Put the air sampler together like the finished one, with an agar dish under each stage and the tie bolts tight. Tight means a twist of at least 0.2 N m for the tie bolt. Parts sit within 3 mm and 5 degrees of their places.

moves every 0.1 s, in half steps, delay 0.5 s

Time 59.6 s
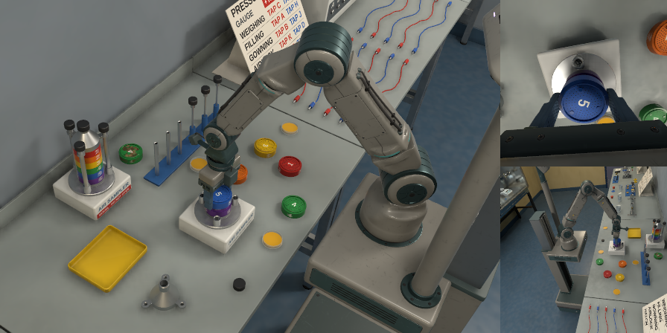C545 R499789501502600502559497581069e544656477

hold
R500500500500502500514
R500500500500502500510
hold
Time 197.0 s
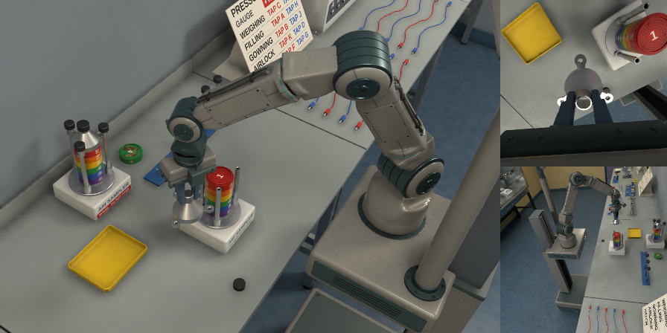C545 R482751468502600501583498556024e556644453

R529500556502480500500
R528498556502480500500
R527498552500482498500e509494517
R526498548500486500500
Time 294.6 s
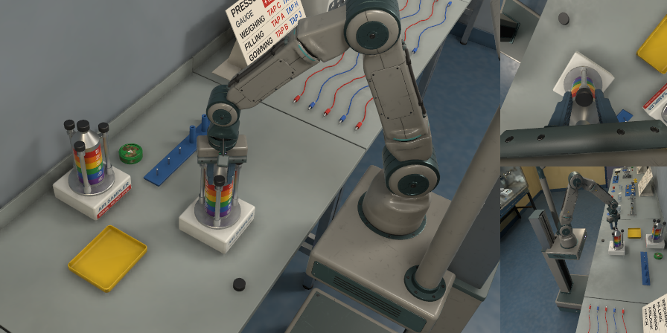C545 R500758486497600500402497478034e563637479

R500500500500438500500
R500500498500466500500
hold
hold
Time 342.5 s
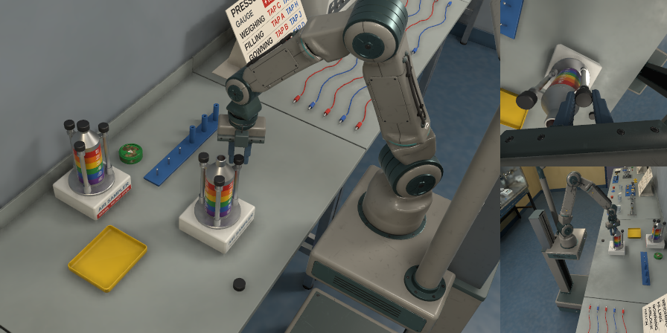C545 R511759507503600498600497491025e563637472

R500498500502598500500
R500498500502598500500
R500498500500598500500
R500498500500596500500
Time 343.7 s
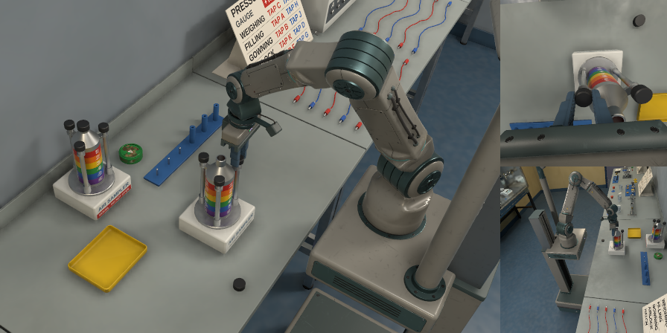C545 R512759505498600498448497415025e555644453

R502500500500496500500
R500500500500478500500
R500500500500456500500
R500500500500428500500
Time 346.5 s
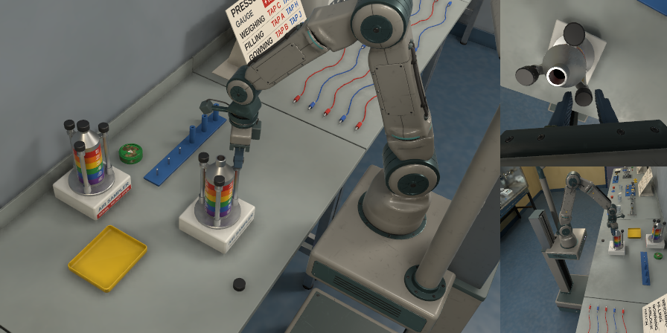C545 R510758506500600503497497600034e567635481

R500500500500396500500
R500500500500396500500
R500500500500396500500
R500500500500396500500
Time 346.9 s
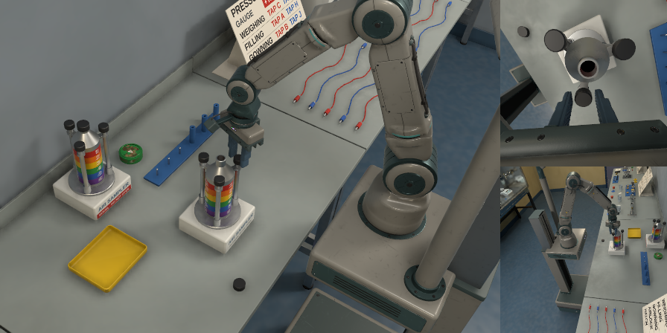C545 R510758505499600502428497570034e568635484

R500500500500396500500e506500509
R502500502500396500500
R500500500500400500500
R500498500500418500500
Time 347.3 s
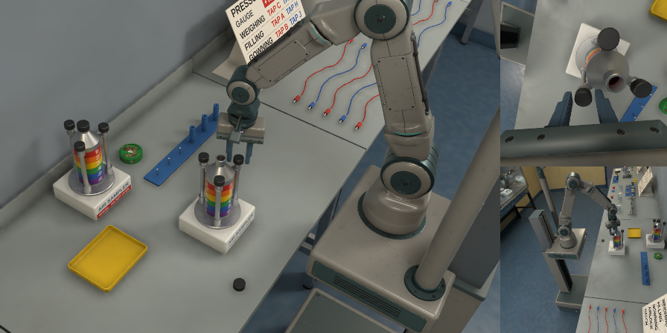C545 R511758504497600501400497500034e570635488

R500500500500440500495
R500500500500468500500
R500502500e502502514
R500502500500498500500
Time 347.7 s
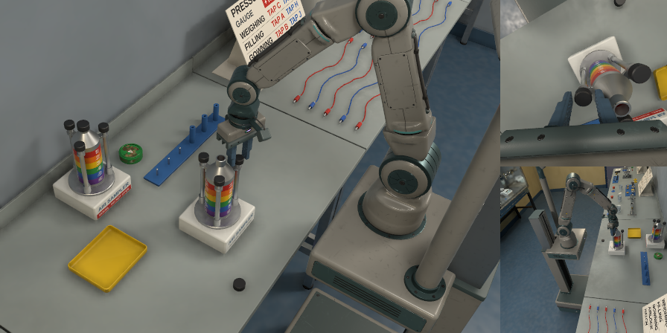C545 R512759505498600499428498430034e571635491

R500504502
R500502500
hold
R500500500498502500492
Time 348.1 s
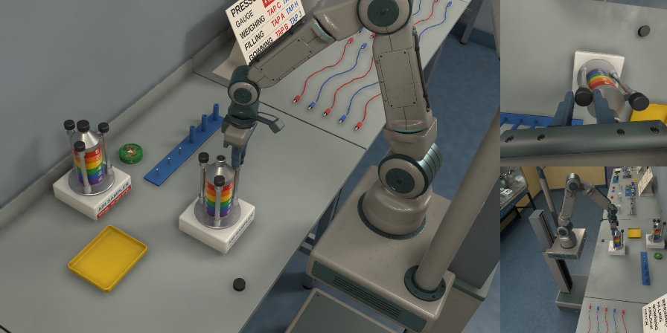C545 R512758505499600498467498406029e571636493

hold
R500500500500500500500
hold
hold
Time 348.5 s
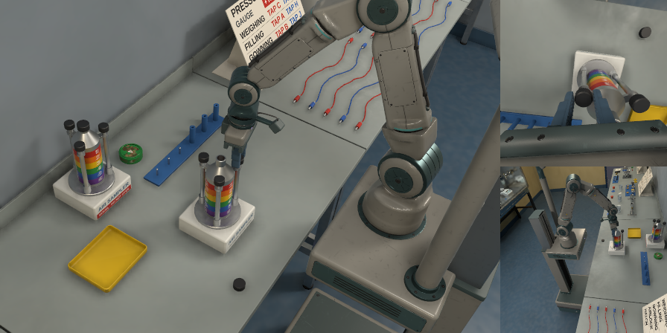C545 R512759505499600498468498405029e571636495

hold
hold
hold
R500500500500520500500
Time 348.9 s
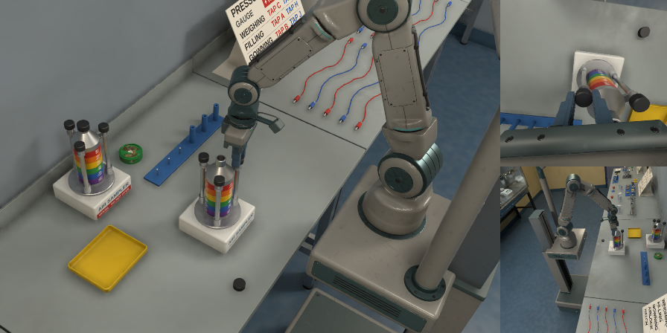C545 R512759505499600498467497406025e571636495

R500500500500544500500
R500500500500568500500
R500500500500588500500
R500500500500598500500
R500500500500598500500
R500500500500598500500
R500500500500598500500
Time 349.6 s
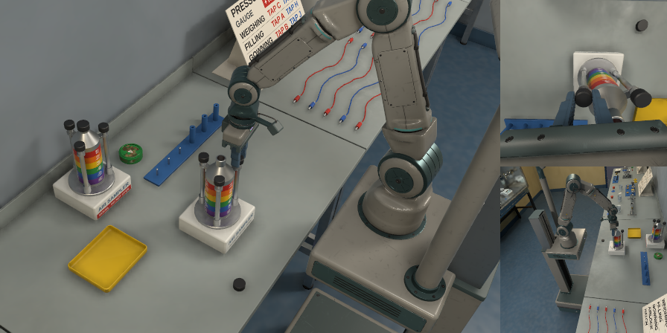C545 R512759505498600498453497412025e571636494

R500500500500598500500
R500500500500598500500
R500498500500598500500
R500498500500598500500
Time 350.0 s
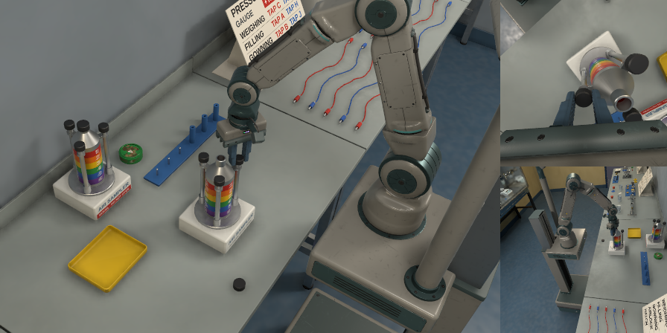C545 R512759505497600499408497461025e570636491

R500498500500598500500
R500498500500600500500
R500498500500600500500
R500498500500598500500
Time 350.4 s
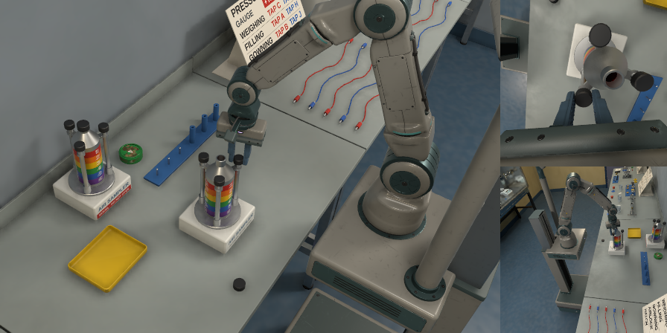C545 R511759504498600501405497531025e569635488

R500498500500598500500
R500498500500598500500
R500498500500598500500
R498498500500598500500
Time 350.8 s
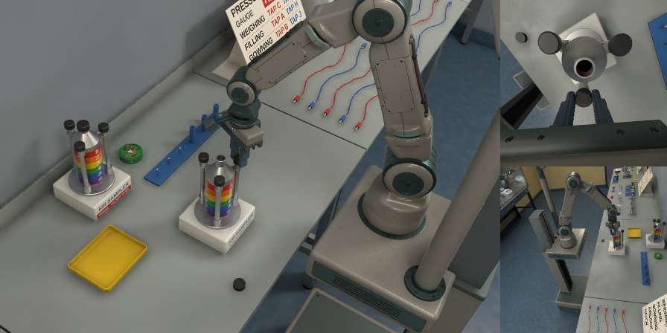C545 R510759505499600503450497587025e568635485

R498498500500598500500
R498498500500598500500
R498498500500600500500
R498498500500600500500e492502475
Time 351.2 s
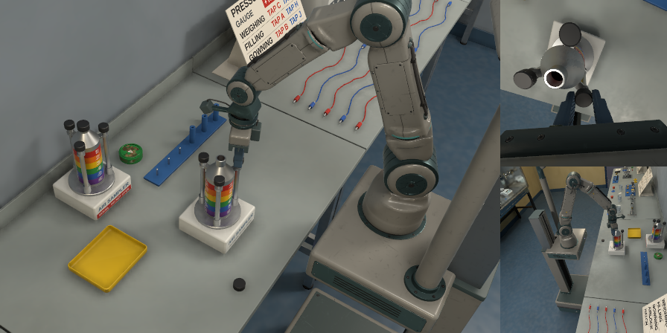C545 R510759506501600503520497598025e567636482

R498498500500598500500
R498498500500598500500
R498498500500598500500
R500498500500598500500
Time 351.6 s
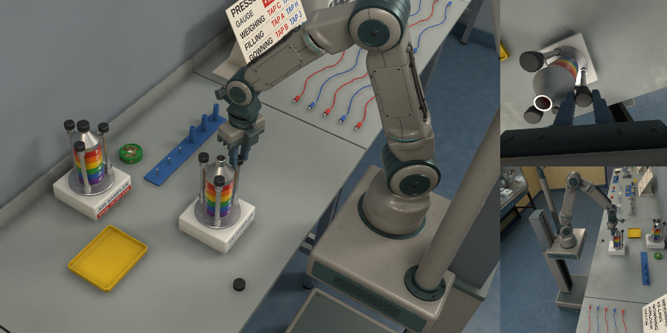C545 R510759507503600501580497560025e566636479

R500498500500598500500
R500498500502598500500
R500498500502598500500
R500498500500598500500
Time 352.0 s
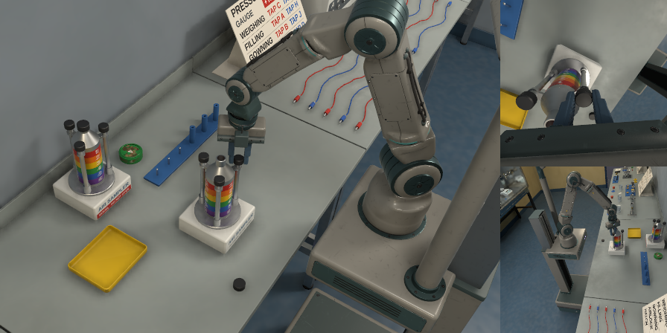C545 R511759507503600499600497491025e564637474

R500498500500598500500e486510466
R500498500500598500500
R500498500500600500500
R500498500502596500500
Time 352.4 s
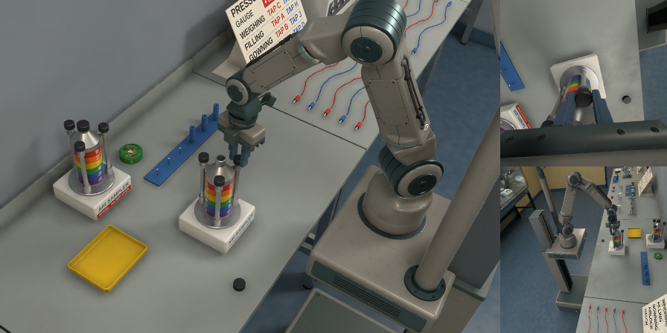C545 R512759507501600497569497427025e562638469

R500498500502578500500
R500498500500556500500e489514467
R500498500500530500500
hold
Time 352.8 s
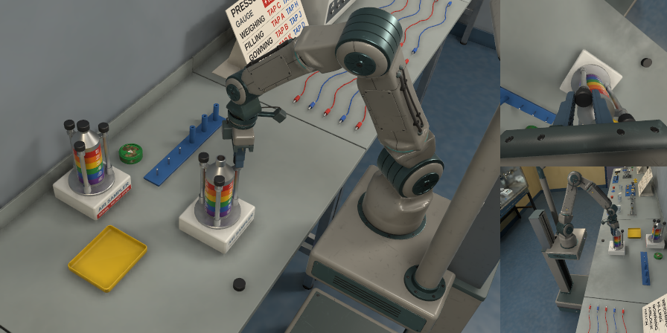C545 R512759506500600497503497400025e559640463

hold
R500496500500500500515
R500494500500500500509
hold
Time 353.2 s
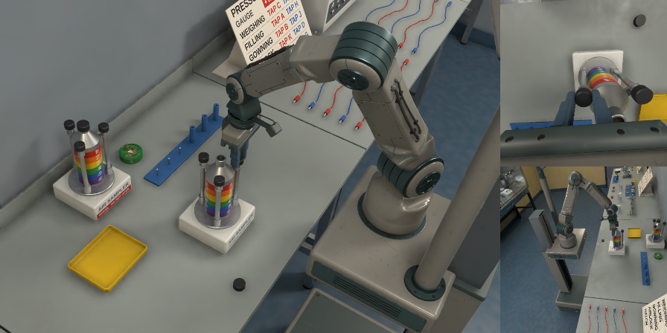C545 R512759505498600498448497415025e556643456

R500498500500496500500
R500500500500478500500
R502500500500454500500
R502500500500428500500
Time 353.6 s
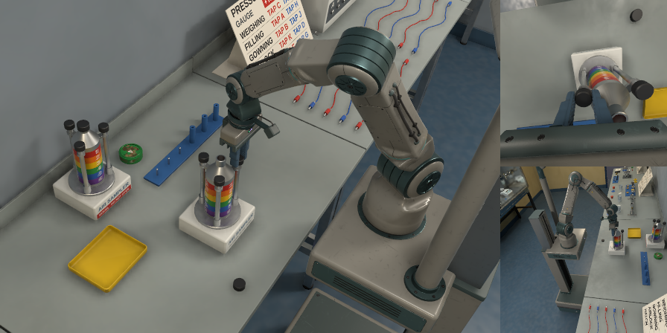C545 R512759505498600498444497417033e556643455

R500500502500406500500
R500500502500396500500
R500500500500394500500
R500498500500394500500
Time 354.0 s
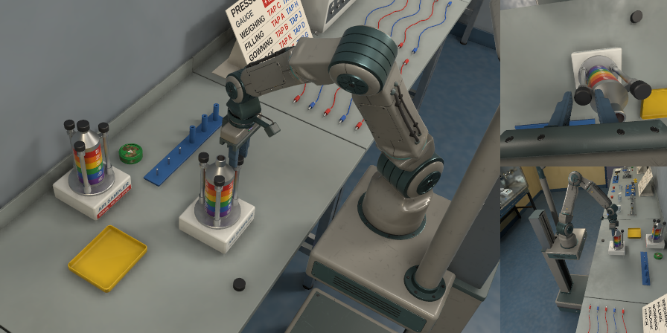C545 R512758505498600498449497414034e557643455

R500498500500396500500
R500500500500396500500
R502500500500394500500
R500500500498394500500
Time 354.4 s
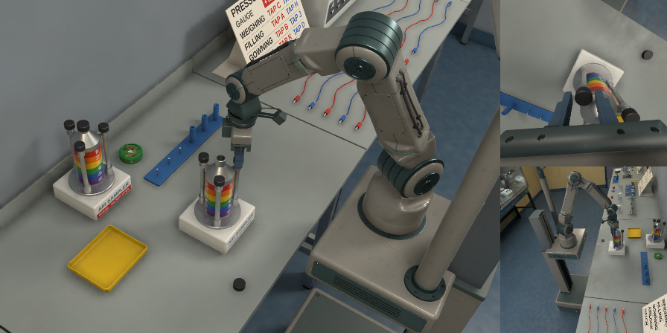C545 R512759506500600497510497401034e560640462

R500500500498394500500
R500500500500396500500
R502498500500396500500
R502500500500394500500
